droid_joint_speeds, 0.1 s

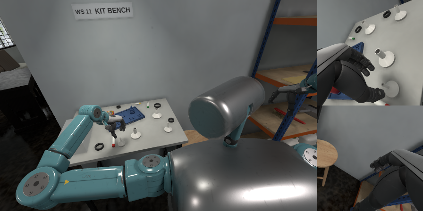R joints 134 89 -62 125 -81 103 -143, 415 -386 223, 0 0 -100, 100 0 0, 96, tips 15 -12 123, 21 106 124, 4 106 125. L joints 95 101 -59 117 108 -66 -13, 464 419 93, 0 0 -100, -87 50 0, 43, tips 15 -18 125, 21 -78 126, 4 -74 126. Torso joints 105. Base. Camera -119 222 616, 84 -3 -53, -7 -100 -4

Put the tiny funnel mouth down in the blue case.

[0.00, 0.00, 0.00, 0.00, 0.00, 0.00, 0.00, 0.00, 0.000, 0.000, 0.000, 0.000, 0.000, 0.000, 0.000, 0.000, 0.000, 0.00, 0.00, 0.00, 0.00, 0.00, 0.00, 0.00, 0.02, -0.003, 0.061, -0.021, 0.002, -0.049, -0.010, 0.010, -0.101, -0.017, 0.000, 0.000, 0.000, 0.00]
